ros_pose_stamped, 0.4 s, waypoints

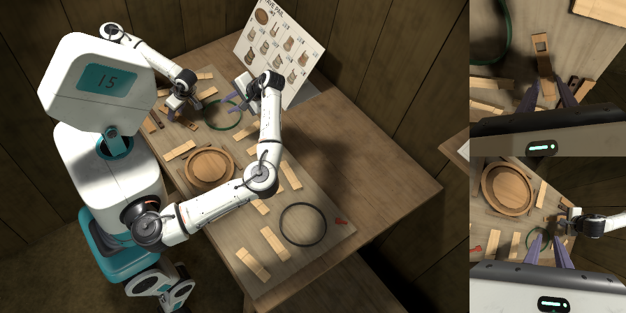R 478 80 243, -23 57 -79, -15 78 61, 30. L 365 311 34, -13 32 -94, -93 -37 1, 46. Base. Camera 2 -705 1299, 30 47 -83, 84 -54 0
right_pose: {position: {x: 0.4778, y: 0.0803, z: 0.2428}, orientation: {x: 0.111, y: -0.940, z: -0.313, w: 0.085}}
right_gripper: {position: 0.0300}
left_pose: {position: {x: 0.3655, y: 0.3114, z: 0.0344}, orientation: {x: -0.813, y: 0.555, z: 0.147, w: 0.095}}
left_gripper: {position: 0.0456}
base: {forward: 0.0000, left: 0.0000, turn_left: 0.000}

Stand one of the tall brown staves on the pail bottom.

right_pose: {position: {x: 0.4778, y: 0.0801, z: 0.2428}, orientation: {x: 0.111, y: -0.940, z: -0.313, w: 0.085}}
left_pose: {position: {x: 0.3661, y: 0.3113, z: 0.0310}, orientation: {x: -0.814, y: 0.555, z: 0.145, w: 0.095}}
left_gripper: {position: 0.0056}
